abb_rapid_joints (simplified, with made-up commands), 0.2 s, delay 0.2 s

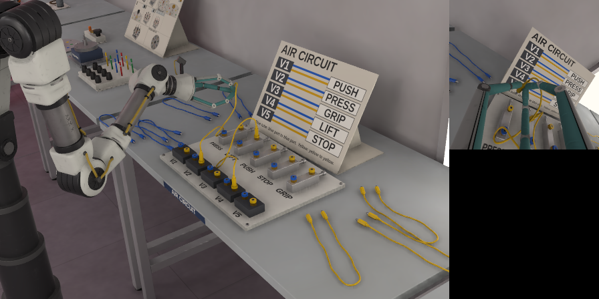R joints 2 2 6 116 145 57 -60, 634 -371 162, 75 -58 -33, -59 -80 7, 5, tips 0 -12 199, 5 6 197, -4 6 197. Torso joints 518. Base. Camera -916 -1140 902, 78 41 -48, 43 -90 -7
MoveAbsJ [2.0,2.5,6.3,115.8,145.3,56.8,-59.8], v10, fine, tool0;
g_MoveTo 4.8;
Set_thumb [0.0,-11.6,198.7];
Set_index [5.3,5.9,197.4];
Set_middle [-3.5,5.8,197.1];
Set_torso [518.5];
Set_base [0.0,0.0,0.0];

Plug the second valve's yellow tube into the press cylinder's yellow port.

MoveAbsJ [-6.2,9.0,7.1,111.3,140.3,35.0,-50.7], v200, fine, tool0;
g_MoveTo 13.9;
Set_thumb [0.0,8.8,191.4];
Set_index [-13.0,-7.3,188.1];
Set_middle [13.7,-8.2,188.0];
Set_base [0.0,0.2,0.0];
